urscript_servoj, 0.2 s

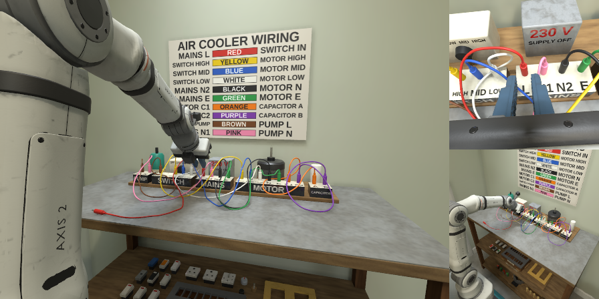R joints -5 4 108 -12 19 15, 649 40 98, 76 0 -65, -1 -100 -2, 17. Torso joints 200. Camera -55 -208 248, 97 22 -14, 22 -97 0
servoj([-0.0926, 0.0652, 1.8898, -0.2040, 0.3323, 0.2703])
rq_move(215)
set_torso([0.200])

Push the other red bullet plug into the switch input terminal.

servoj([-0.0981, 0.0172, 1.8328, -0.1452, 0.5037, 0.3246])
